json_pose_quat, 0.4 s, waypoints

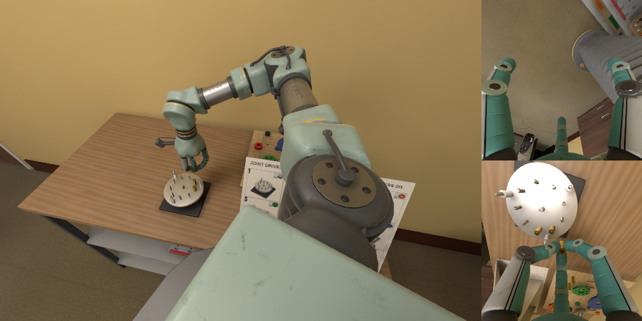R 442 -377 127, 0 0 -100, 9 -100 0, 6, tips 0 -11 146, 11 6 147, -9 5 146. L 346 292 428, 0 0 -100, 0 -100 0, 142, tips 0 82 147, 71 -41 147, -71 -41 147. Base. Head -58 48. Camera 67 -67 672, 35 -57 -74, -85 -53 0
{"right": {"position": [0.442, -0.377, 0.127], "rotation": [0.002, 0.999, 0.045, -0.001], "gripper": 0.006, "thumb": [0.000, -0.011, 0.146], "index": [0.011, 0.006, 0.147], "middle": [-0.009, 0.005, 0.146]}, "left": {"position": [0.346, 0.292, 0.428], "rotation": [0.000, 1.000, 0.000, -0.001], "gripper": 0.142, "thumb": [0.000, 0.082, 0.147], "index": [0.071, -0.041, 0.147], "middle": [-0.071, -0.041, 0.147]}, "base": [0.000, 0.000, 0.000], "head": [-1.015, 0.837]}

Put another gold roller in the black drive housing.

{"right": {"position": [0.494, -0.344, 0.109], "rotation": [0.000, 0.997, 0.082, 0.001], "gripper": 0.000, "thumb": [0.000, -0.002, 0.142], "index": [-0.002, -0.001, 0.140], "middle": [0.003, -0.001, 0.139]}, "left": {"position": [0.346, 0.292, 0.429], "rotation": [0.001, 1.000, 0.000, 0.000]}, "base": [0.000, 0.000, 0.001], "head": [-1.013, 0.837]}
